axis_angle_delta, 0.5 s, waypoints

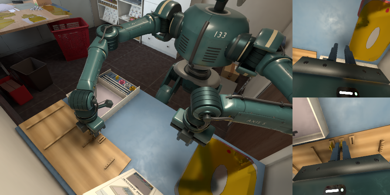R 600 -165 816, -1 0 -100, 0 100 0, 9. L 454 146 929, -9 1 -100, -1 100 1, 22. Base. Camera 728 145 1371, -57 -36 -74, -60 80 8

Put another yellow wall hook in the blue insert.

right position: 0.0 0.0 1.7; rotation: -0.16 -0.62 0.77 0.1; gripper: 0.0
left position: 0.0 0.0 0.0
base: 0.0 0.0 0.0
